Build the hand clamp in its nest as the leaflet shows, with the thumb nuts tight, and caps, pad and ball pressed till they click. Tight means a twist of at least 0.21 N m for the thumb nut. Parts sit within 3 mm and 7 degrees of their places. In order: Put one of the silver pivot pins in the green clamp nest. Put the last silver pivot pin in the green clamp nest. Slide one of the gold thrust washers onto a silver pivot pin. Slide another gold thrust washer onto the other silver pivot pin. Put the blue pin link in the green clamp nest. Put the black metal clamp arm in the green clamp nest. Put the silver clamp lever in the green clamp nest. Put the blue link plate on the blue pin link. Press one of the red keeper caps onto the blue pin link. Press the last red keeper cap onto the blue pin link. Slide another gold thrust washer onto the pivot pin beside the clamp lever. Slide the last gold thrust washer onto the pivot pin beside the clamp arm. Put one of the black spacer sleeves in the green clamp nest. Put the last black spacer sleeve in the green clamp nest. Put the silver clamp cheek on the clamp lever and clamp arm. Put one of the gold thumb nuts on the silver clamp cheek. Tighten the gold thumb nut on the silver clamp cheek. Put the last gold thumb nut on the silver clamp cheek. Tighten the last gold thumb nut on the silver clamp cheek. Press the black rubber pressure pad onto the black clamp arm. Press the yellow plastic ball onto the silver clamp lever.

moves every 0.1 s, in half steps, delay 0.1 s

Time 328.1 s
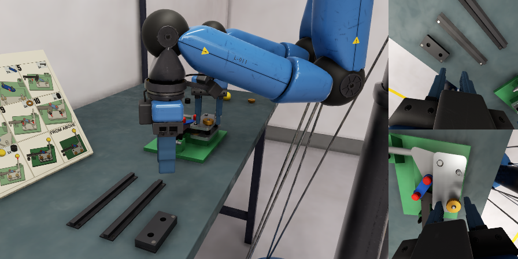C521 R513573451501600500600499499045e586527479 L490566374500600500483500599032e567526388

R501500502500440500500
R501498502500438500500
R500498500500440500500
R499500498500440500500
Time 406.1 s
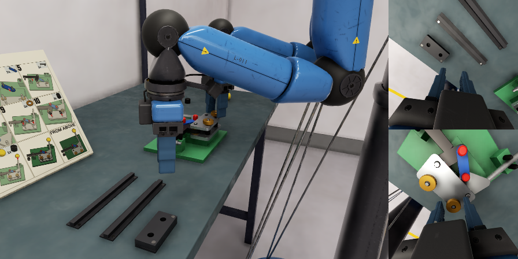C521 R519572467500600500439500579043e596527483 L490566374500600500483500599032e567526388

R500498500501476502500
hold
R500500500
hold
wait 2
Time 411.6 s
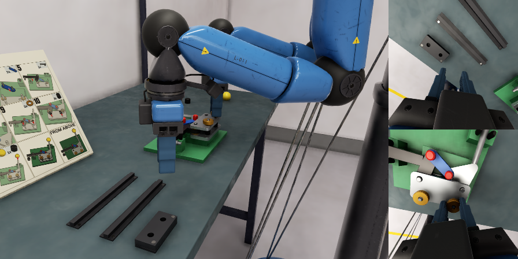C521 R519572467500600501497499600028e596527483 L490566374500600500483500599032e567526388

R500500500500530500500
R500500500500530500500
R500500500500524500500
hold
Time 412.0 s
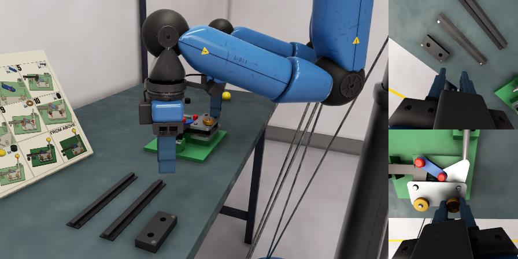C521 R519572467500600501519499598028e596527483 L490566374500600500483500599032e567526388

hold
R500500500500504500500
R500500500500528500500
R500500500500556500500
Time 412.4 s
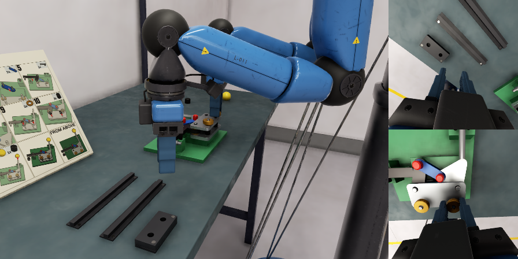C521 R519572467500600501526499597028e596527483 L490566374500600500483500599032e567526388

R500500500500570500500
R500500500498574501500
R500500500498574501500
R500500500500572500500
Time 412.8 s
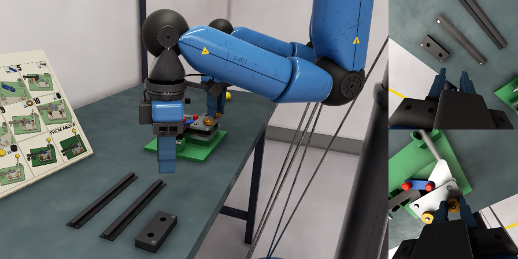C521 R519572467500600500572500570028e596527483 L490566374500600500483500599032e567526388

R502500499500572500500
R502500499500572500500
R502500499500572500500
R500500500500574500500
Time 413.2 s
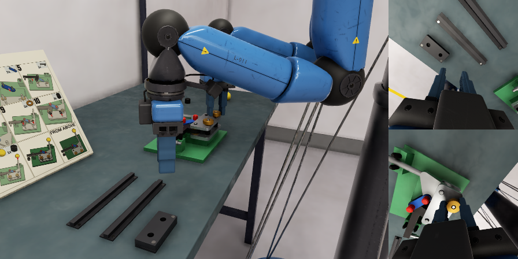C521 R519572467501600500598499522028e596527483 L490566374500600500483500599032e567526388

R500500500500574500500
R500500500500572500500
R500500500500572500500
R500500500500572500500
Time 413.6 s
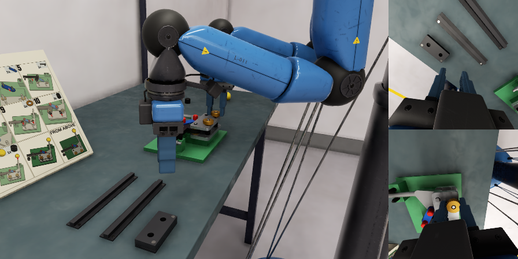C521 R519572467501600500594499467028e596528483 L490566374500600500483500599032e567526388

R500500500500570500500
R500500500500546500500
hold
hold
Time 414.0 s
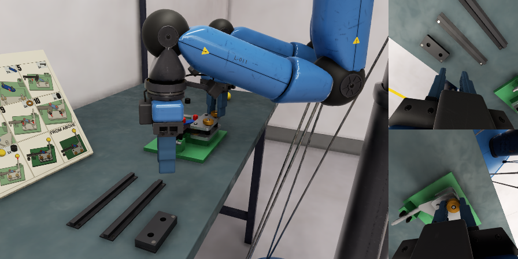C521 R519572467500600500573499432028e596528483 L490566374500600500483500599032e567526388

R500500500500500500515
hold
hold
hold
hold
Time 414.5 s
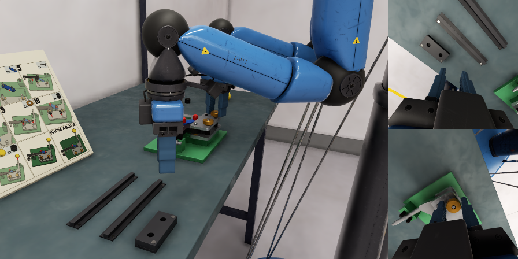C521 R519572467500600500573499432042e596528483 L490566374500600500483500599032e567526388

hold
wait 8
R500500500500488500500
R500500500500464500500
R500498500500446500500
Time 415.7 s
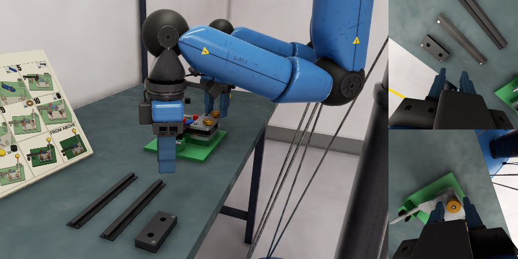C521 R519572467500600500578499438043e596528483 L490566374500600500483500599032e567526388

R500498500500440500500
R499500498500440500500
R499500498500440500500
R500500500500440500500
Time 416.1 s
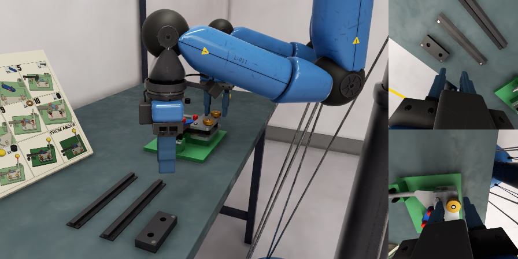C521 R519572467501600500598499478043e596527483 L490566374500600500483500599032e567526388

R502500499500440500500
R502500499500440500500
R501498502500440500500
R501498502500440500500
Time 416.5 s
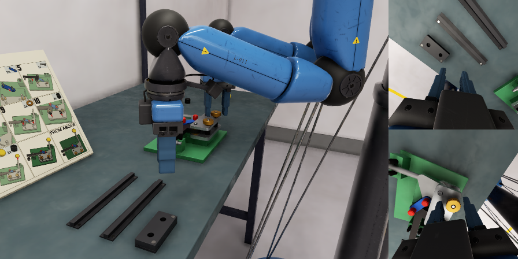C521 R519572467500600500597500525043e596527483 L490566374500600500483500599032e567526388

R500500500500440500500
R500500500500440500500
R500500500500438500500
R500500500500438500500
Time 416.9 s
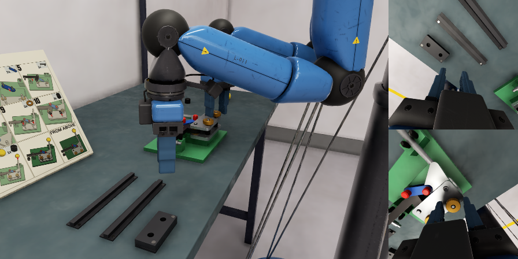C521 R519572467500600500576500565043e596528483 L490566374500600500483500599032e567526388

R500500500500440500500
R500500500500440500500
R500500500500440500500
R500500500500440500500
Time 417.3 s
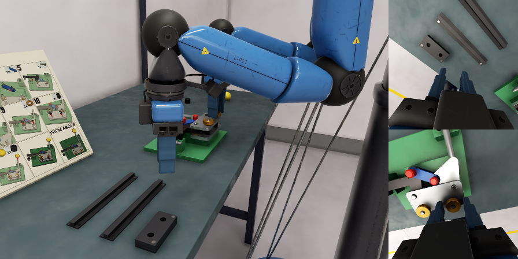C521 R519572467500600500538500593043e596528483 L490566374500600500483500599032e567526388

R500498500500440500500
R500498500500440500500
R500500500500440500500
R500500500500440500500
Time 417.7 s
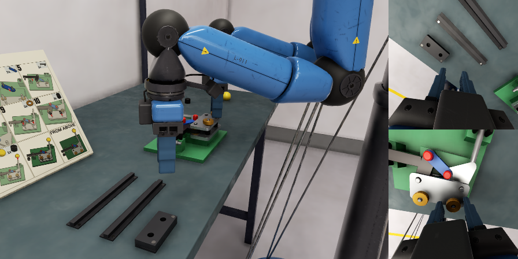C521 R519572467500600500492500600043e596528483 L490566374500600500483500599032e567526388

R500500500500440500500
R500500500500440500500
R500500500500440500500
R500500500500440500500
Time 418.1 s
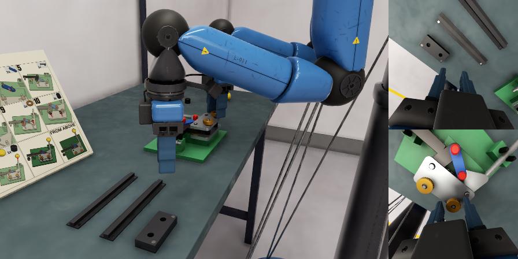C521 R519572467500600500449500586043e596528483 L490566374500600500483500599032e567526388

R500500500501452502500
R500498500501476502500
hold
hold
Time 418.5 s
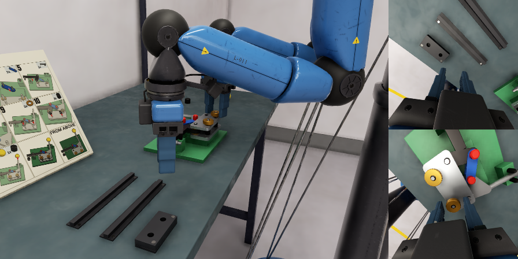C521 R519572467499600500427499568043e597528483 L490566374500600500483500599032e567526388

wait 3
R502500499
hold
R500500500
hold
R500500500500500500497
R500500500500500500497
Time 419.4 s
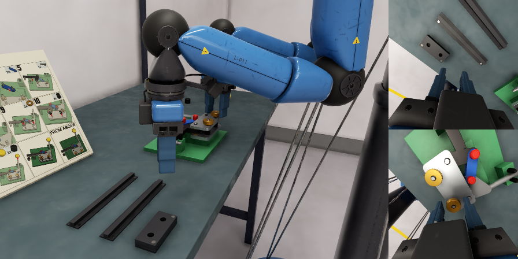C521 R519572467499600501427499568043e597528483 L490566374500600500483500599032e567526388

hold
hold
R500500500500500500497
R500500500500500500497
hold
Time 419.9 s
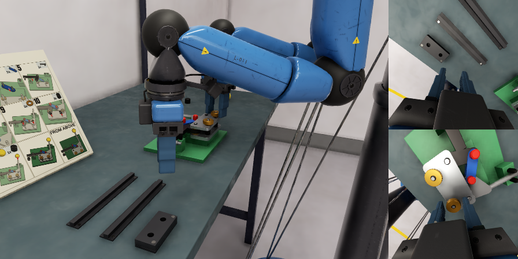C521 R519572467499600501427499568037e597528483 L490566374500600500483500599032e567526388

R500498500500500500497
hold
R500500500500500500497
hold
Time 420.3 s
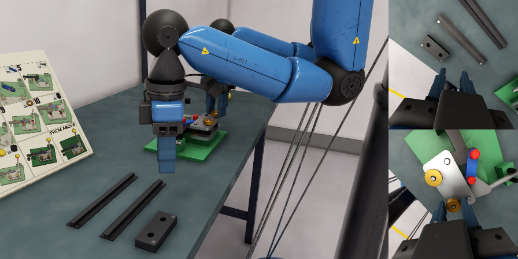C521 R519572467499600501427499568031e597528483 L490566374500600500483500599032e567526388

R500500500500500500497
hold
R500498500500500500497
hold
R500498500500500500497
R500498500500500500497
R500498500500500500497
R500498500500500500497
R500498500500500500497
R500498500500500500497
R500498500500500500497
R500498500500500500497
R500498500500500500497
R500498500500500500497
R500498500500500500497
R500498500500498500497
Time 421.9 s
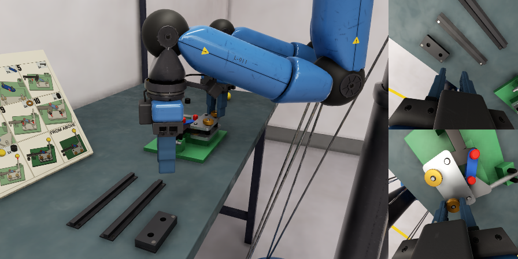C521 R519572467499600500427499568028e597528483 L490566374500600500483500599032e567526388

R500498500500498500497
R500498500500500500497
R500498500500500500497
R500498500500500500497
R500498500500500500497
R500498500500500500497
R500498500500500500497
R500498500500500500497
R500498500500516500497
R500498500500546500497
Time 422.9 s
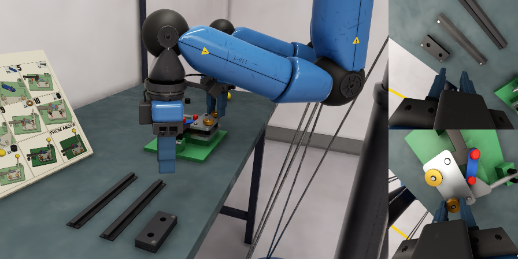C521 R519572467499600500427499568028e597528483 L490566374500600500483500599032e567526388

R500498500500570500500
R500498500500578500500
R500498500500578500500
R500498500500578500500
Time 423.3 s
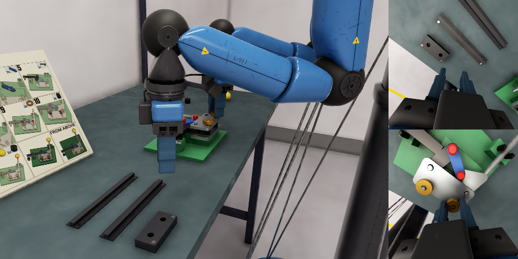C521 R519572467500600501464499593028e596528483 L490566374500600500483500599032e567526388

R500498500500578500500
R500498500500578500500
R500498500500578500500
R500498500500578500500
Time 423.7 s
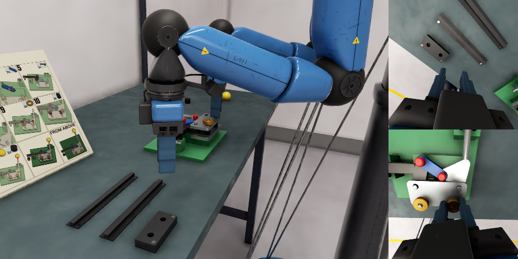C521 R519572467500600501516499599028e596528483 L490566374500600500483500599032e567526388

R500498500500578500500
R500498500500578500500
R500498500500578500500
R500498500500578500500
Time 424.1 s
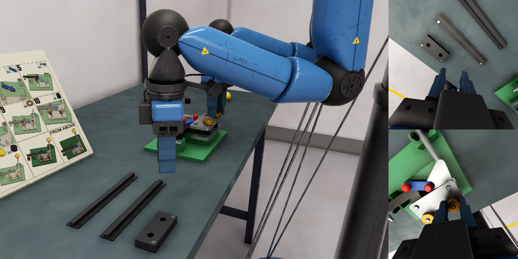C521 R519572467501600501574499567028e596527483 L490566374500600500483500599032e567526388

R500498500500578500500
R500498500500578500500
R500498500500578500500
R500498500500578500500
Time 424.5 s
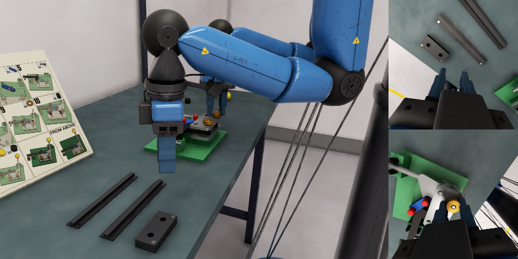C521 R519572467501600500599499514028e596527483 L490566374500600500483500599032e567526388

R500498500500578500500
R500498500500578500500
R500498500500578500500
R500498500501562502500
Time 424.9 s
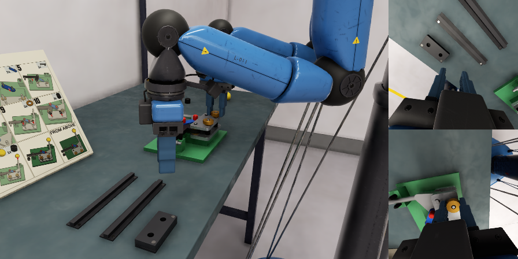C521 R519572467501600500590499456028e596527483 L490566374500600500483500599032e567526388

R500498500501532502500
hold
R500498500500500500500
hold
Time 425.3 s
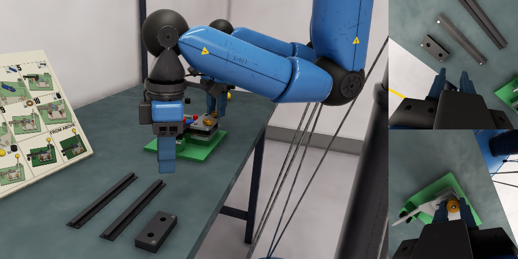C521 R519572467500600500573499432028e596528483 L490566374500600500483500599032e567526388

R500500500500500500515
hold
hold
hold
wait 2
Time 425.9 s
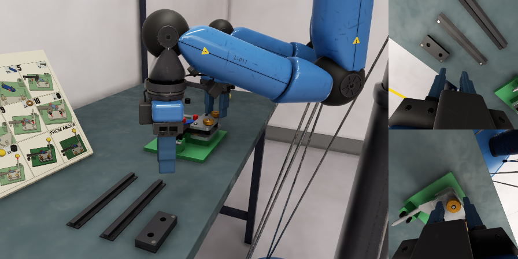C521 R519572467500600500573499432043e596527483 L490566374500600500483500599032e567526388

hold
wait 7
R500498500500488500500
R500498500500464500500
R500500500500446500500
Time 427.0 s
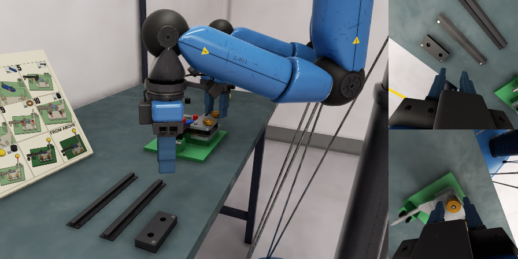C521 R519572467500600500574499433043e596528483 L490566374500600500483500599032e567526388

R500500500500440500500
R500500500500440500500
R500500500500440500500
R502500499500440500500
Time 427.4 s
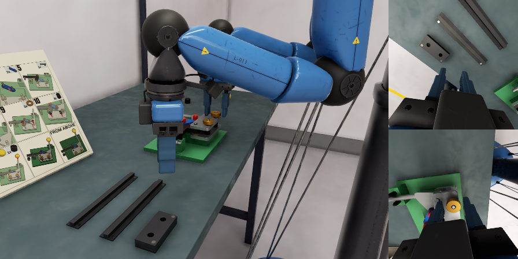C521 R519572467501600500596499473043e596527483 L490566374500600500483500599032e567526388

R502498499500440500500
R500498500500440500500
R500500500500440500500
R500500500500440500500
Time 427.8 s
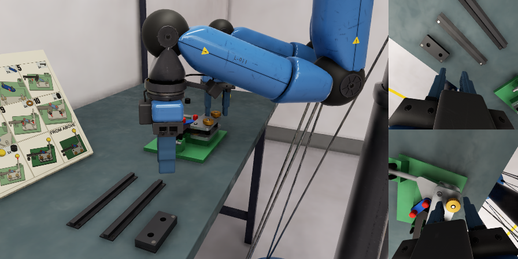C521 R519572467500600500598500518043e596527483 L490566374500600500483500599032e567526388

R500500500500440500500
R500500500500440500500
R500500500500440500500
R500500500500440500500
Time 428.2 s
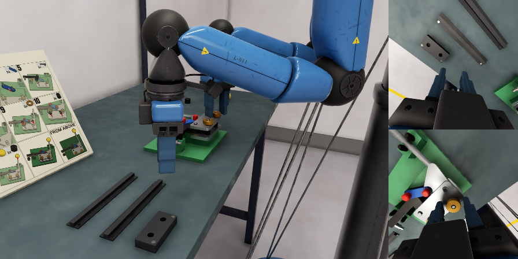C521 R519572467500600500580500561043e596528483 L490566374500600500483500599032e567526388

R500500500500438500500
R501498502500440500500
R501498502500440500500
R500500500500440500500
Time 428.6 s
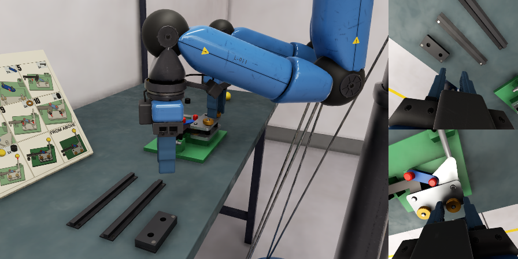C521 R519572467500600500544500590043e596528483 L490566374500600500483500599032e567526388

R500500500500440500500
R500500500500440500500
R499500498500440500500
R499500498500440500500
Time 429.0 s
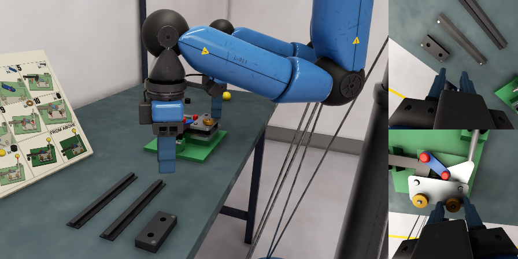C521 R519572467500600500499500600043e596528483 L490566374500600500483500599032e567526388

R500498500500438500500
R500498500500440500500
R500500500500440500500
R500500500500440500500
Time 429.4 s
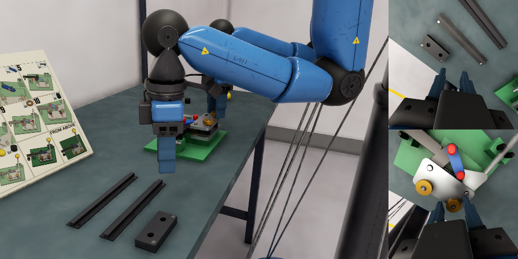C521 R519572467500600500459500591043e596528483 L490566374500600500483500599032e567526388

R500500500500452500500
R500500500500476500500
hold
hold
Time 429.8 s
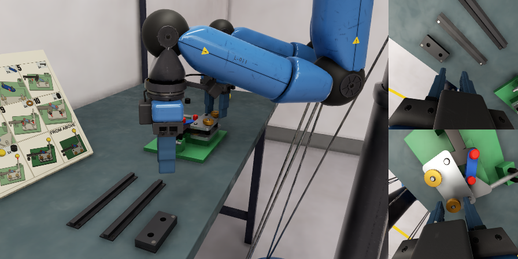C521 R519572467500600500427500568043e596528483 L490566374500600500483500599032e567526388

hold
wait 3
R500500500500500500497
R500500500500500500497
hold
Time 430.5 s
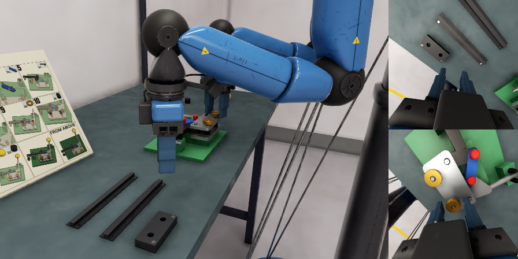C521 R519572467500600500427500568041e596528483 L490566374500600500483500599032e567526388

R500498500500500500497
hold
R500500500500500500497
hold
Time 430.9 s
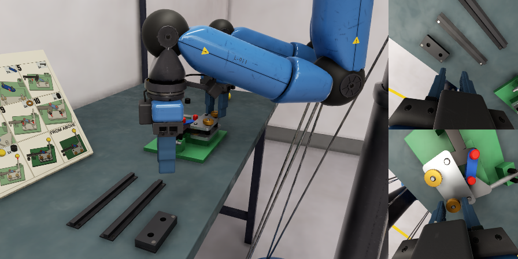C521 R519572467500600500427500568034e596528483 L490566374500600500483500599032e567526388

R500500500500500500497
hold
R500498500500500500497
hold
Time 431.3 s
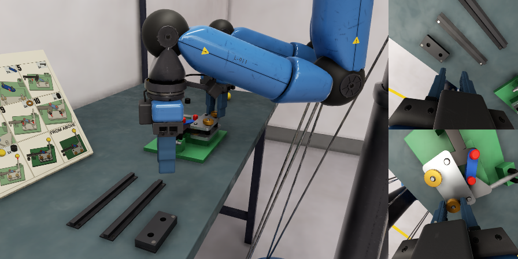C521 R519572467500600500427500568028e596528483 L490566374500600500483500599032e567526388

R500500500501500502497
hold
R500500500500500500497
R500500500500500500497
R500500500500500500497
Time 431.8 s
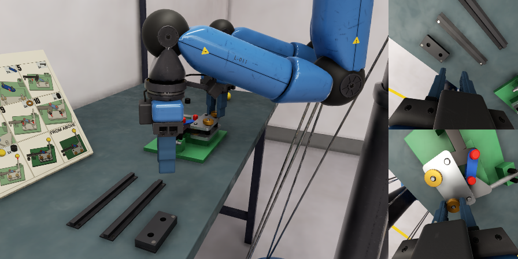C521 R519572467500600500427500568028e596527483 L490566374500600500483500599032e567526388

R500500500500500500497
R500500500500500500497
R500500500500500500497
R500500500500500500497
R500500500500500500497
R500500500500500500497
R500500500500500500497
R500500500500500500497
R500500500500500500497
R500500500500500500497
R500500500500500500497
R500500500500500500497
R500500500500500500497
R500500500500500500497
R500500500500500500497
R500500500500500500497
R500500500500500500497
R500500500500500500497
R500500500500500500497
R500500500500514500497
R500500500500546500497
R500500500500570500497
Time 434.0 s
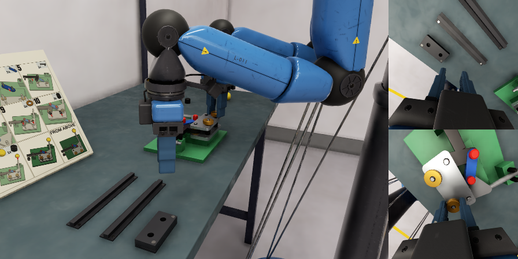C521 R519572467500600500430500571028e596528483 L490566374500600500483500599032e567526388

R500500500500578500497
R500500500500578500500
R501500502500578500500
R501500502500578500500
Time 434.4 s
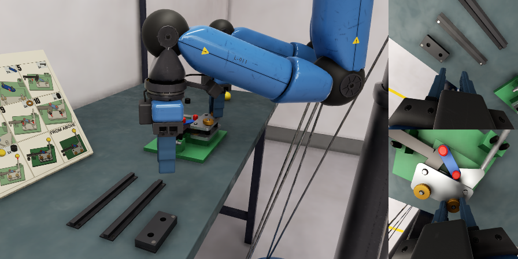C521 R519572467500600500479499598028e596528483 L490566374500600500483500599032e567526388

R500500500500578500500
R500500500500578500500
R500500500500578500497
R500500500500578500497
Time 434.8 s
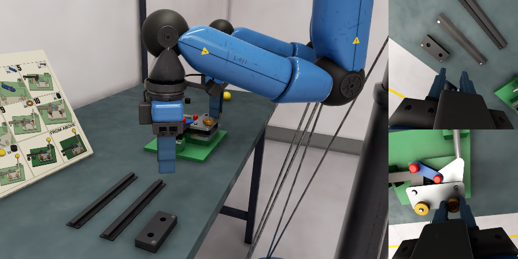C521 R519572467500600501531499595028e596527483 L490566374500600500483500599032e567526388

R500500500500578500500
R500500500500578500500
R500500500500578500500
R500500500500578500500
